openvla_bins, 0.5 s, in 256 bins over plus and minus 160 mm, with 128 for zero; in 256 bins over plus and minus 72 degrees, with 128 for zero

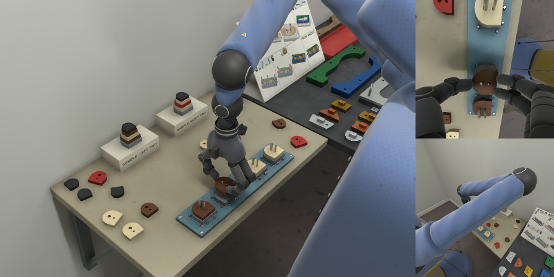R 46 123 1283, 0 78 62, 75 42 -52, 43, tips 0 -34 159, 15 31 161, -15 31 161. Base. Camera 967, 1 -78 -63

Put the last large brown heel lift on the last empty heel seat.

128 134 134 128 128 128 47 128 128 128 128 128 128 128 128 128 128 128 128
